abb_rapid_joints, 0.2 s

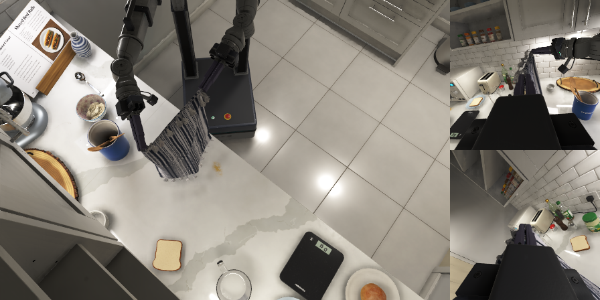R joints 14 76 78 79 -26 -28, 820 -252 494, 97 21 -8, 7 -61 -79, 2. L joints -14 5 14 78 -23 -82, 650 -68 494, 81 -58 -8, -59 -81 -6, 2. Torso joints 935. Camera 1161 -50 1343, -34 3 -94, 9 100 0
T_ROB_R: MoveAbsJ [13.8,76.0,78.0,79.3,-26.3,-28.3], vmax, fine, tool0;
T_ROB_R: g_MoveTo 2.1;
T_ROB_L: MoveAbsJ [-13.6,5.1,14.4,77.7,-22.8,-82.2], vmax, fine, tool0;
T_ROB_L: g_MoveTo 2.0;
Set_torso [934.7];

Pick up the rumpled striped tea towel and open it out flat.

T_ROB_R: MoveAbsJ [15.2,71.9,73.9,79.6,-27.5,-28.7], vmax, fine, tool0;
T_ROB_R: g_MoveTo 0.2;
T_ROB_L: MoveAbsJ [-11.4,7.7,17.0,80.8,-32.5,-78.6], vmax, fine, tool0;
T_ROB_L: g_MoveTo 0.0;
